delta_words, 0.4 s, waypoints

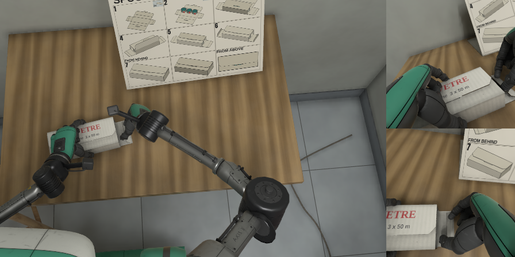R -197 1213 445, -49 84 -22, 9 29 95, 21, tips 15 21 125, 15 72 126, 6 43 74, -10 40 66, -22 39 59. L -306 1210 416, 30 90 32, 25 25 -93, 56, tips 15 2 125, 15 -93 126, 6 -45 63, -10 -43 56, -22 -42 51. Base. Camera 1241, 0 94 35, 100 0 0

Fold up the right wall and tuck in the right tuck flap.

R right 10 up 12 away 3 tipnear 4 cw 7 tipleft 1 open 3t500498500i500502500m500500500r500500500l500500500 L down 1 tipaway 0 close 15t500481501i501516501m500500500r500500500l500500500 B500500500
